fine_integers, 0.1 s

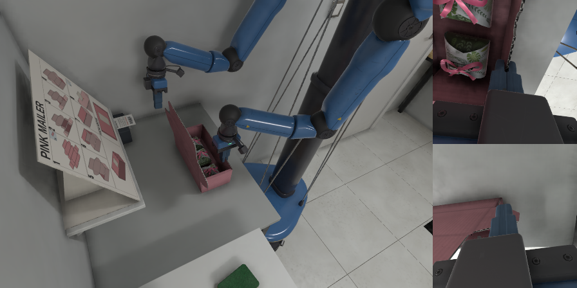R 573 -207 206, 9 14 -99, 0 -99 -14, 0. L 399 42 77, 0 0 -100, -100 -1 0, 4. Base. Camera 772 572 875, -35 -56 -75, -89 45 8
57340,-20663,20577,-29989,28,-1422,0,39872,4216,7694,22345,-22079,-76,376,0,0,0

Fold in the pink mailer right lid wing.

57380,-19935,17843,-30017,35,-1293,30,39772,4207,7626,22331,-22072,-39,0,1,-4,-2
